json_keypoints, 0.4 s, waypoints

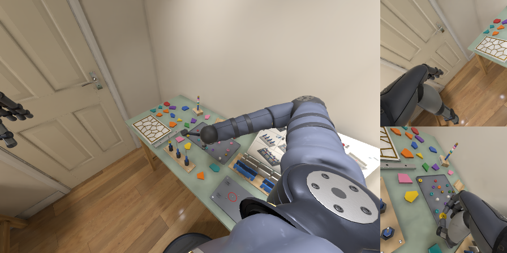R 453 -327 119, 0 0 -100, 76 -65 0, 5, tips 18 32 106, 18 60 108, 6 44 64, -10 42 58, -22 41 52. L 549 216 439, 0 0 -100, -100 0 0, 96, tips 15 12 123, 21 -106 124, 4 -106 125, -13 -107 122, -28 -104 102. Base. Head -31 44. Camera 121 -43 665, 62 -37 -69, -51 -86 0
{"right": {"points": [452.1, -327.5, 239.1, 443.1, -319.2, 119.1, 461.9, -335.2, 119.1], "thumb": [17.5, 32.4, 106.4], "index": [18.0, 59.7, 108.2], "middle": [6.4, 44.4, 64.1], "ring": [-10.4, 41.7, 57.6], "little": [-21.6, 41.0, 52.4]}, "left": {"points": [548.8, 216.2, 558.9, 490.6, 216.2, 439.0, 606.6, 216.3, 438.8], "thumb": [15.1, 12.0, 123.1], "index": [21.1, -105.7, 124.2], "middle": [4.0, -106.2, 125.3], "ring": [-12.6, -106.9, 121.5], "little": [-28.1, -104.4, 102.2]}, "base": [0.0, 0.0, 0.000], "head": [-0.538, 0.759]}

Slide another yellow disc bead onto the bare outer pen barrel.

{"right": {"points": [451.7, -222.6, 294.9, 445.3, -214.7, 174.9, 459.8, -229.3, 174.9], "thumb": [18.1, 34.0, 104.8], "index": [19.0, 56.0, 106.3], "middle": [6.4, 44.5, 64.1], "ring": [-10.6, 41.9, 57.4], "little": [-21.2, 41.0, 52.3]}, "left": {"points": [548.8, 216.5, 558.8, 490.7, 216.4, 438.9, 606.7, 216.5, 438.8]}, "head": [-0.535, 0.760]}
